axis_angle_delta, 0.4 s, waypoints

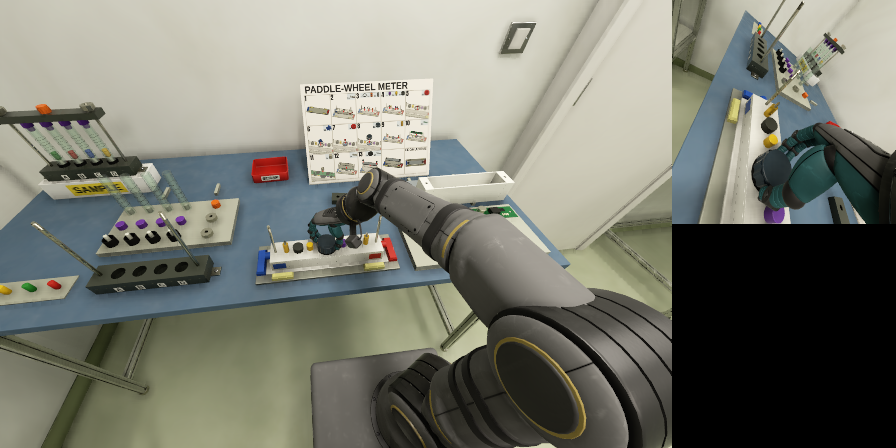R 392 127 67, 0 0 -100, 59 80 0, 43, tips 13 11 104, 20 67 105, 5 66 105. Base. Head -7 47. Camera 18 149 529, 68 -8 -73, -12 -99 0

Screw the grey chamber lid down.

position: 0.0 0.0 -0.1; rotation: 0.00 0.00 -1.00 26.7; gripper: 2.6; thumb: 0.1 2.0 -0.3; index: -0.1 -0.9 -0.1; middle: 0.0 -0.7 -0.1
base: 0.0 0.0 0.0
head: 0.5 0.1
